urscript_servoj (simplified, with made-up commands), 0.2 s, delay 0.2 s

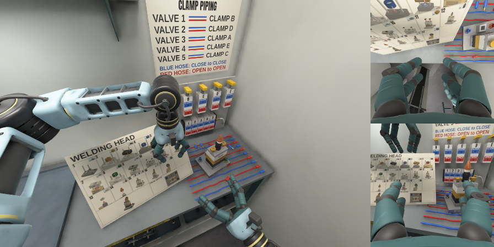R joints -39 37 -21 136 8 8 94, 357 -65 1011, 76 64 7, 64 -77 0, 112, tips 19 -66 131, 19 66 131, -19 66 131, -19 -66 131. L joints 104 39 -88 113 -78 97 15, 409 107 1114, 4 3 -100, 50 -87 -1, 39, tips 19 28 131, 19 -28 131, -19 -28 131, -19 28 131. Torso joints 753. Base. Camera 137 12 1465, 77 13 -62, 16 -99 0
right: servoj([-0.6724, 0.6417, -0.3748, 2.3683, 0.1437, 0.1451, 1.6365])
right: rq_move(0)
right: set_thumb([0.019, -0.066, 0.131])
right: set_index([0.019, 0.066, 0.131])
right: set_middle([-0.019, 0.066, 0.131])
right: set_ring([-0.019, -0.066, 0.131])
left: servoj([1.8156, 0.6765, -1.5349, 1.9716, -1.3690, 1.6904, 0.2571])
left: rq_move(166)
left: set_thumb([0.019, 0.028, 0.131])
left: set_index([0.019, -0.028, 0.131])
left: set_middle([-0.019, -0.028, 0.131])
left: set_ring([-0.019, 0.028, 0.131])
set_torso([0.753])
set_base([0.000, 0.000, 0.0000])

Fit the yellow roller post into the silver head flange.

right: servoj([-0.6725, 0.6448, -0.3711, 2.3667, 0.1463, 0.1484, 1.6393])
left: servoj([1.8153, 0.6701, -1.5357, 1.9666, -1.3695, 1.6905, 0.2583])
left: rq_move(165)
left: set_thumb([0.019, 0.027, 0.131])
left: set_index([0.019, -0.027, 0.131])
left: set_middle([-0.019, -0.027, 0.131])
set_base([-0.049, 0.104, 0.0029])
